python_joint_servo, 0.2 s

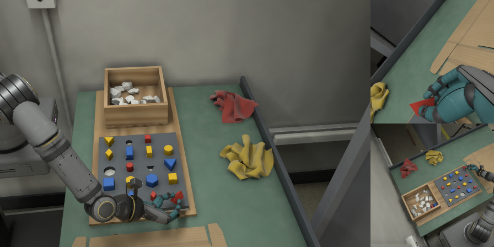R joints 61 54 15 94 89 41 -37, 527 -265 70, 66 71 -25, 55 -68 -48, 10, tips 13 27 104, 18 50 104, 4 49 105. Torso joints 504. Base. Camera 421 -851 897, 15 72 -67, 99 -16 5
arm.servo_j([1.065, 0.934, 0.254, 1.645, 1.562, 0.720, -0.640])
arm.gripper.move(0.010)
arm.move_thumb(0.013, 0.027, 0.104)
arm.move_index(0.018, 0.050, 0.104)
arm.move_middle(0.004, 0.049, 0.105)
torso.move(0.504)
base.move(0.000, 0.000, 0.000)

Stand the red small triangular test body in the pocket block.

arm.servo_j([1.065, 0.929, 0.250, 1.642, 1.540, 0.737, -0.681])
arm.gripper.move(0.000)
arm.move_thumb(0.013, 0.030, 0.104)
arm.move_index(0.017, 0.049, 0.105)
arm.move_middle(0.004, 0.048, 0.104)
